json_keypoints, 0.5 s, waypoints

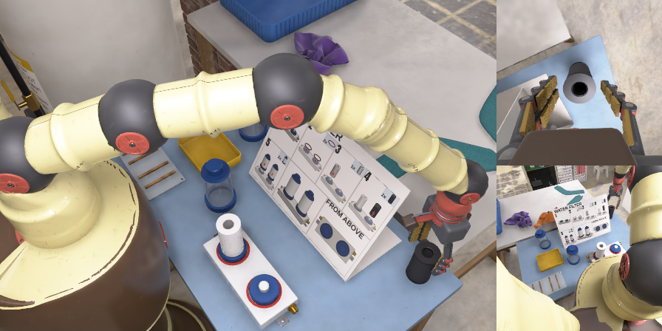R 760 -254 111, -1 0 -100, -11 -99 0, 80. Camera 250 -620 1134, 17 59 -79, 93 -35 -6
{"arm": {"points": [760.4, -254.0, 231.1, 765.3, -203.9, 111.2, 754.3, -303.3, 110.9]}}

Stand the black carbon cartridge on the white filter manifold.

{"arm": {"points": [759.5, -253.8, 221.5, 763.4, -219.8, 101.5, 755.9, -287.4, 101.4]}}
